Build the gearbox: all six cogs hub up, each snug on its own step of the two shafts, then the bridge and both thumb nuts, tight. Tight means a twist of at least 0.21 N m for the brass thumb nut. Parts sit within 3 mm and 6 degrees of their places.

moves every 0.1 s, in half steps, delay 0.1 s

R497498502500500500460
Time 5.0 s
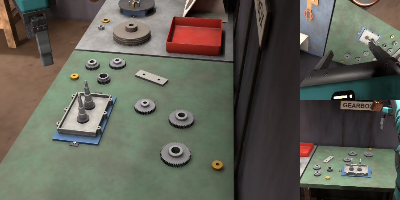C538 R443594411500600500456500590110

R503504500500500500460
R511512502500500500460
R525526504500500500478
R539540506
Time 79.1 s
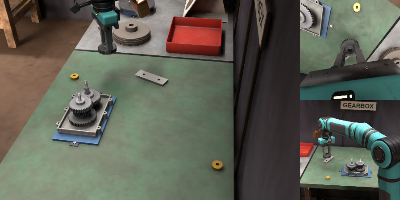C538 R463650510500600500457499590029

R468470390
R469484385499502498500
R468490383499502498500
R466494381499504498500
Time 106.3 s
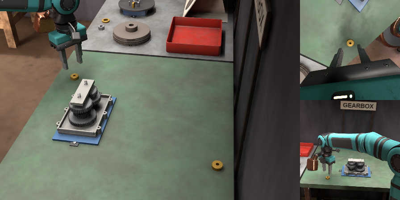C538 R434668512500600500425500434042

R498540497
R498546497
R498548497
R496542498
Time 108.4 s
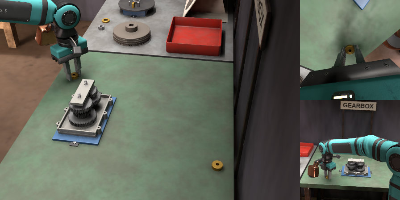C538 R433679512500600500425500434027

R500416493500480500500
R504404485500466500500
R513406463500458500500
R524416444500454500500
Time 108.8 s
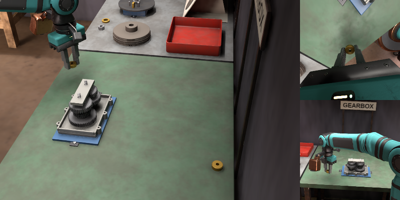C538 R433666511500600500434500425027

R531426426500452500500
R534432417497452500500
R536438413497452500500
R536444410497452500500
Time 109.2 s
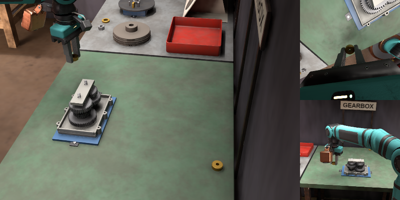C538 R438654499500600501456501410027

R538458406499452498500
R539474400499452498500
R540486398499456498500
R541494399497460500500
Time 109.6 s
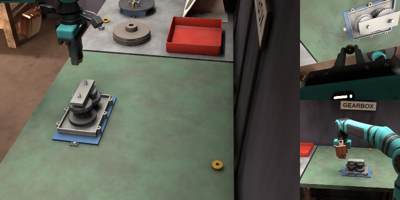C538 R445647484500600501482501402027

R536502410497472500500
R530510425
R518520450
R509526474
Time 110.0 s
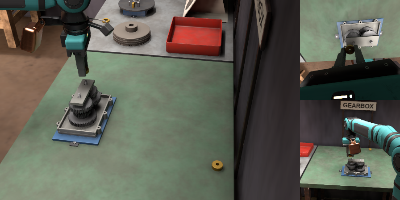C538 R451648470500600500498500400027

R503520490
R499510498
hold
hold
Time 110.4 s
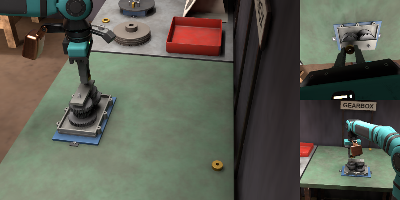C538 R452651468500600500498500400027

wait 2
R497500500
R494502499
hold
R496502498
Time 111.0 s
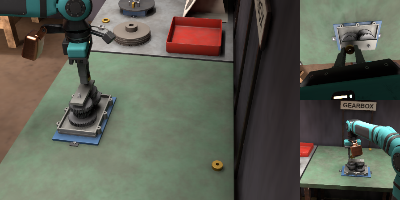C538 R451652468500600500497500400027

hold
R497500500
hold
R497498500
hold
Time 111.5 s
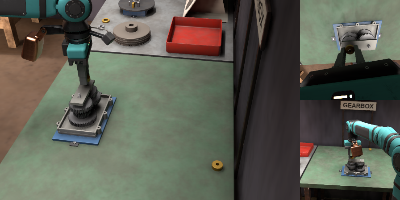C538 R451652468500600500497500400027

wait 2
R498500501
R498502501
hold
R497502500
R497502500
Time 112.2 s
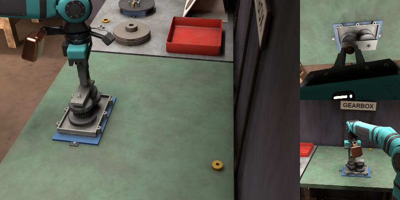C538 R451653468500600500497500400027

R497502500
R499502498
hold
hold
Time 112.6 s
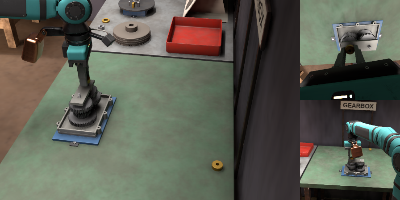C538 R451654468500600500497500400027

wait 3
R498498501
R498500501
R498502501
R498504501
R497504500
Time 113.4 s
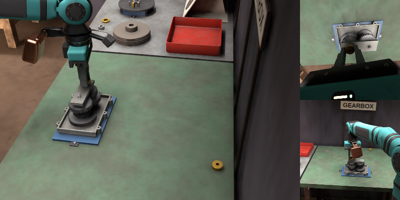C538 R451654468500600500497500400027

hold
hold
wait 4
R498502501500500500504
R498504501500504500500
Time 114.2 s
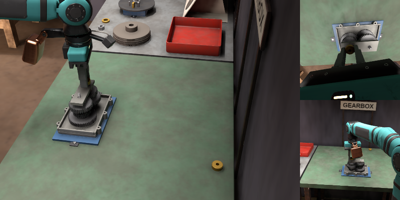C538 R451655468500600500497500400027

R500504500500522500500
R500504500500546500500
R500504500500580500500
R500504500502608499500
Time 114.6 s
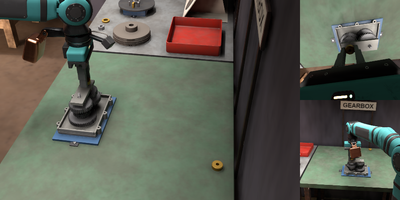C538 R451655468500600500488500401027

R498504501502628499500
R498504501502636499500
R497502500500638500500
R497502500500638500500
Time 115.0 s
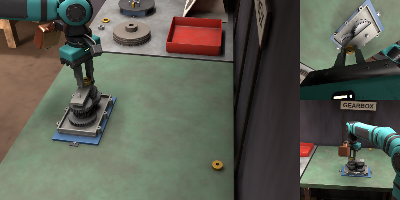C538 R451655468500600500431500428027

R497502500500638500500
R497502500500638500500
R497502500500638500500
R497502500500640500500
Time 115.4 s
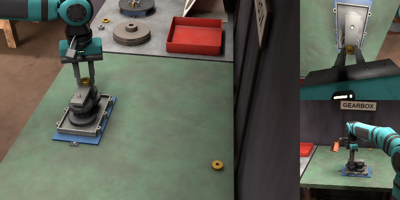C538 R451655468500600500400500496026

R497500500500640500500
R496500498500636500500
R494500499499616498500
R494500499499592498500
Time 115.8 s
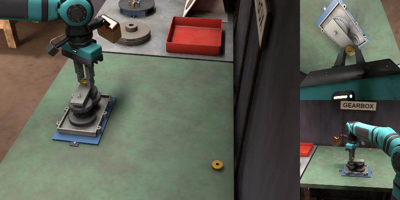C538 R452655468500600500426500567026

R494500499500558500500
hold
hold
hold
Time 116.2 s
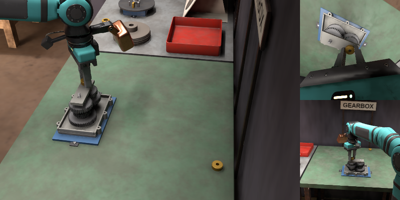C538 R452655468500600500458500591026

hold
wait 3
R494500499498502501500
hold
hold
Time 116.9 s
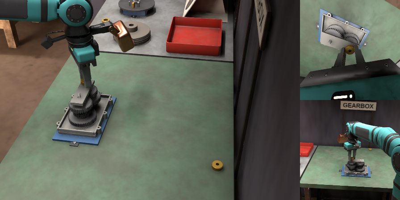C538 R452655468500600500460500592026

hold
R494500499500502500500
R494500499500520500500
R496500501500542500500
R496500501498578501500
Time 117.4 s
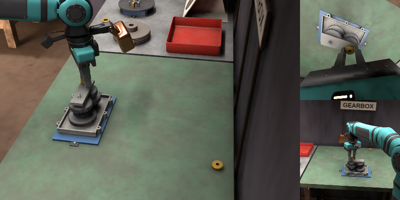C538 R452655468500600500465500594026

R496500501498606501500
R494500499500626500500
R494500499500634500500
R496500501501638502500
